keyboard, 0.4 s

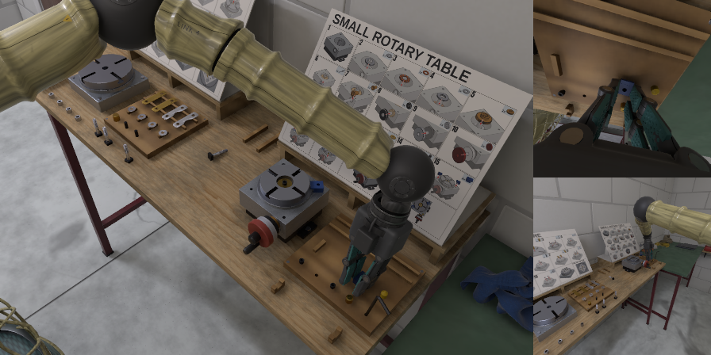R 166 746 481, -19 97 -17, 67 0 -74, 20. Base. Camera 1650, 0 71 70, 100 0 0

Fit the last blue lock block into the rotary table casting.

> r14 x20
